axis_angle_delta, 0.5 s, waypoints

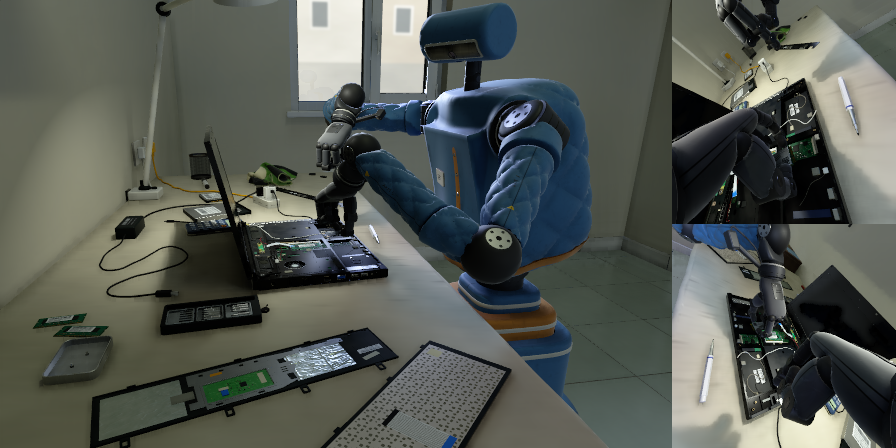R 464 -36 140, 0 0 -100, 64 77 0, 0, tips 24 44 81, 23 47 124, 6 44 75, -13 40 67. L 491 147 45, 0 0 -100, -41 91 0, 13, tips 17 -25 108, 26 -65 109, 6 -44 64, -13 -42 57. Camera 651 1072 350, -16 -94 -29, -99 16 0

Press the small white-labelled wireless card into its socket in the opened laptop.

right position: 0.0 0.0 0.0; thumb: 0.0 0.1 0.0; index: 0.0 0.0 0.0; middle: 0.0 -0.1 0.1; ring: 0.0 0.0 0.0
left position: -1.7 -2.5 -1.3; rotation: 0.01 0.04 -1.00 11.2; gripper: 0.0; thumb: 0.1 -0.4 -0.2; index: 0.0 0.6 -0.2; middle: 0.0 0.0 0.0; ring: 0.0 0.1 0.0
